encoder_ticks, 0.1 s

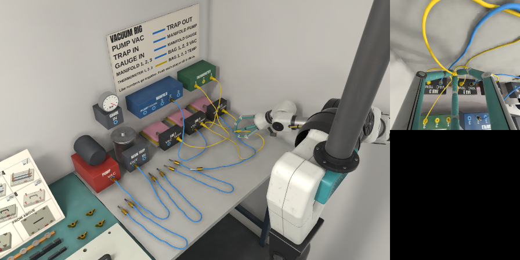R joints -19 58 -5 102 47 -28 -52, 542 -512 43, 71 12 -69, 20 91 36, 6, tips 0 -9 198, 9 6 199, -8 4 198. Torso joints 533. Base. Camera -149 555 1101, 51 -57 -64, -74 -67 0
1836,2706,1996,3207,2588,1725,1451,6,0,-9,198,9,6,199,-8,4,198,533,0,0,2048

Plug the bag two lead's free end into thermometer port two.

1835,2701,2000,3208,2580,1723,1455,0,0,-3,196,0,0,195,0,0,195,533,0,0,2048
